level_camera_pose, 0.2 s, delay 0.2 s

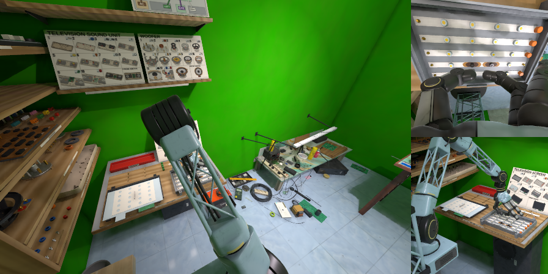R -92 753 709, 12 99 6, 91 -13 40, 12, tips 0 -19 158, 30 123 159, 0 16 160, -30 124 157. Base. Camera 838, 0 54 84, 100 0 0
R477688427512599506591487540012t500500500i500500500m500500500r500500500 B500500500

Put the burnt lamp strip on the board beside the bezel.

R476691422510599504591489540013i500503498m500501500r500501499
